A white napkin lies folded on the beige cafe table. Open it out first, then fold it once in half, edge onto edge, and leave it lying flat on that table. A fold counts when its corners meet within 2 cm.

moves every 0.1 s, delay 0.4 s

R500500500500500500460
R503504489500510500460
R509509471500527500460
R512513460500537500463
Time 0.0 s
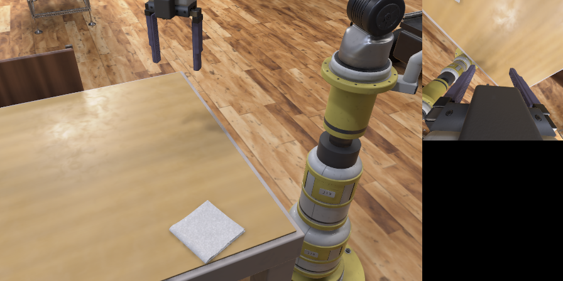C539 R484593425500600500408500538080e546497443

R512514457500539500500
R512514457500539500500
R512514458499539500500
R512517458499539500500
R512518458499540500500
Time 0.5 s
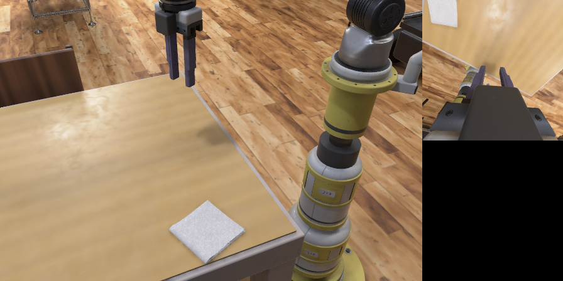C539 R488598410500600501436500577025e546499436

R512520458500540500500
R512522458500540500500
R512523459499539500500
R512523459499539500500
R510520465499535500500
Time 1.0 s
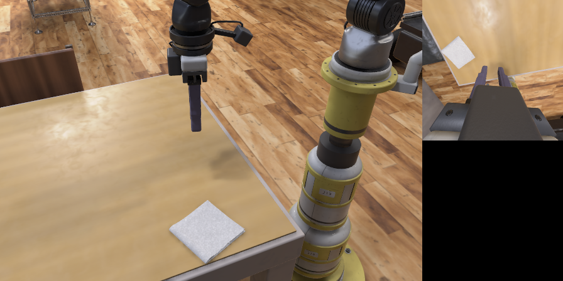C539 R495607386500600501506499600025e545505422

R508516473499528500500
R505510483499518500500
R502504492
R501501498500501500500
hold
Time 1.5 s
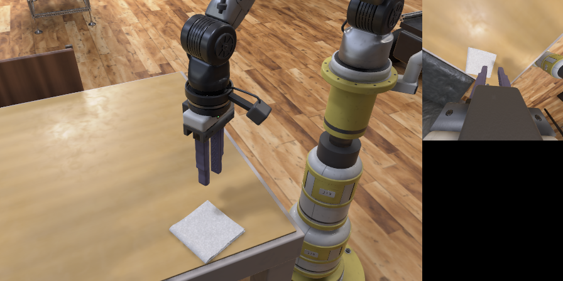C539 R501618368500600500563500578025e543513410

R500500500
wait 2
R500511499
R502527498500501500500
R503535497
R502532497
R501526498
